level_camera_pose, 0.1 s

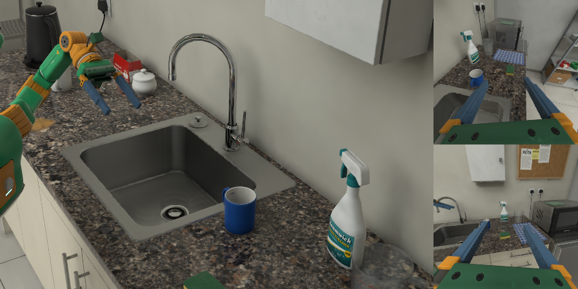R -396 613 822, 92 7 39, 38 13 -92, 80. L -218 646 1318, 59 45 -68, -69 -16 -71, 80. Camera 1859, 1 49 87, 100 -1 0
R401653456592507539538513408080 L446662579559545432431484429080

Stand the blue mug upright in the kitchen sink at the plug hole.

R401653455592507539538513408080 L466673578563558448453474415080
